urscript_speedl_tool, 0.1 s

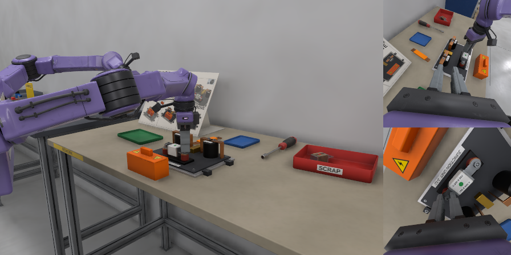R -28 316 968, 0 100 0, -9 0 100, 17. L -173 176 1189, 71 58 -40, -49 0 -87, 22. Base. Camera 381, -1 25 97, 100 2 0

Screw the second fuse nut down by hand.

speedl(in_tool([0.004, 0.001, 0.002, 0.00, -0.01, -2.18]), a=5) # right
rq_move(208) # right
speedl(in_tool([0.000, 0.000, 0.000, 0.00, 0.00, 0.00]), a=5) # left
rq_move(195) # left
set_base([0.000, 0.000, 0.00])
